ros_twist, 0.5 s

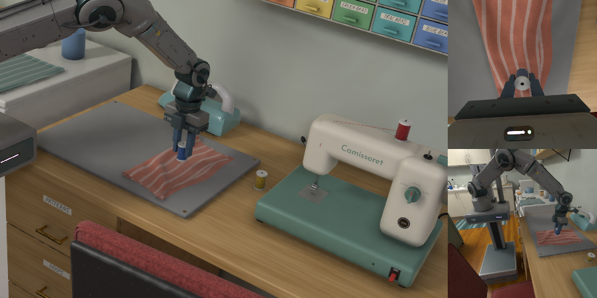R 364 538 74, 0 0 -100, 100 -5 0, 29. Camera 1136 -717 885, -41 78 -47, 84 52 13

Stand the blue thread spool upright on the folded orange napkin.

twist: {linear: {x: -0.015, y: 0.013, z: -0.054}, angular: {x: 0.00, y: 0.00, z: 0.00}}
gripper: {position: 0.023}
